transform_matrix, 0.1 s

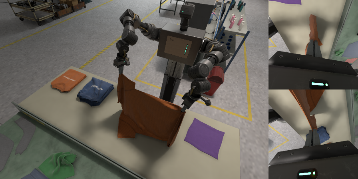R 622 -285 1336, 7 -8 -99, 95 -29 9, 3. L 701 227 1295, 7 -14 -99, 96 -25 10, 2. Base. Camera 1319 191 2016, -62 -32 -72, -47 88 2
right matrix: 0.293 0.953 0.072 0.622 0.955 -0.288 -0.075 -0.285 -0.051 0.091 -0.995 1.336; gripper: 0.003
left matrix: 0.263 0.962 0.070 0.701 0.958 -0.251 -0.140 0.227 -0.117 0.104 -0.988 1.295; gripper: 0.002
base: 0.000 0.000 0.000

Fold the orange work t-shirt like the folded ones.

right matrix: 0.285 0.956 0.073 0.621 0.957 -0.280 -0.075 -0.281 -0.051 0.091 -0.995 1.335; gripper: 0.004
left matrix: 0.255 0.964 0.071 0.698 0.960 -0.243 -0.140 0.232 -0.117 0.104 -0.988 1.293
